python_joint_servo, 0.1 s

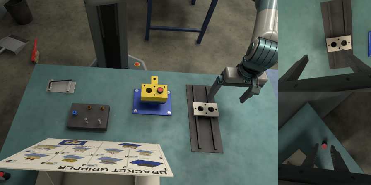R joints 88 48 -92 56 -89 86 -104, 720 -525 66, 0 0 -100, -93 -38 0, 42. L joints 88 43 -89 84 -92 89 21, 689 311 83, 0 0 -100, -34 -94 0, 116. Torso joints 708. Base. Camera 946 -146 756, -48 18 -86, 29 95 3
right.servo_j([1.536, 0.846, -1.614, 0.981, -1.548, 1.499, -1.823])
right.gripper.move(0.042)
left.servo_j([1.531, 0.748, -1.555, 1.459, -1.602, 1.551, 0.363])
left.gripper.move(0.116)
torso.move(0.708)
base.move(0.000, 0.000, 0.000)

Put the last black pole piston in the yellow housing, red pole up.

right.servo_j([1.532, 0.850, -1.614, 0.990, -1.551, 1.491, -1.816])
